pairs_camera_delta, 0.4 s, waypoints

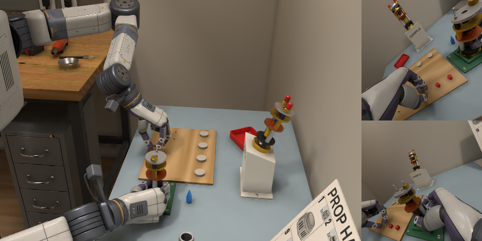R -60 160 949, 15 -15 98, 99 -4 -16, 7, tips 22 31 124, 17 63 125, 6 43 72, -10 40 64, -21 39 58. L -75 72 1117, 1 86 50, -99 -4 10, 5, tips 15 -36 124, 24 -56 126, 6 -56 125, -10 -43 56, -22 -42 51. Base. Camera 1475, 1 -87 -50

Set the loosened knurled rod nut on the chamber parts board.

R: position x=+0 y=+12 z=+7 rotation rx=-0.9 ry=-0.7 rz=+0.9 grip=+1 thumb thumb_x=-7 thumb_y=-1 thumb_z=+0 index index_x=-2 index_y=+1 index_z=+0 middle middle_x=+0 middle_y=+0 middle_z=+0 ring ring_x=+0 ring_y=+0 ring_z=+0 little little_x=+0 little_y=+0 little_z=-1 | L: position x=+2 y=+4 z=+2 rotation rx=+0.0 ry=-0.1 rz=+0.1 grip=-5 thumb thumb_x=+2 thumb_y=-12 thumb_z=-4 index index_x=-2 index_y=+7 index_z=-3 middle middle_x=+0 middle_y=+5 middle_z=-2 ring ring_x=+0 ring_y=+0 ring_z=+0 little little_x=+0 little_y=+0 little_z=+0 | base forward=+0 left=+0 turn_left=+0.0
